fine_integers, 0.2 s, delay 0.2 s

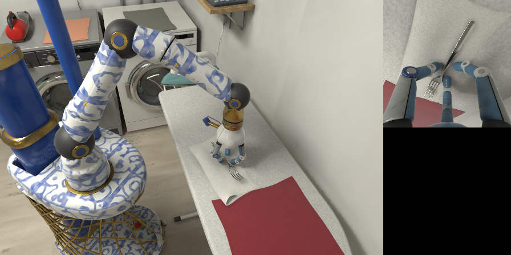R 456 249 900, 1 -1 -100, 61 79 0, 29, tips 0 -23 147, 20 11 146, -19 11 146. Camera 620 -313 1578, -34 64 -69, 88 48 0
45634,24940,89978,10051,29659,-65,2893,0,-2306,14665,1963,1116,14615,-1867,1116,14650

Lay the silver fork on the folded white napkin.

45640,24962,91581,10050,29659,-66,2936,0,-2300,14669,1996,1118,14612,-1949,1116,14647
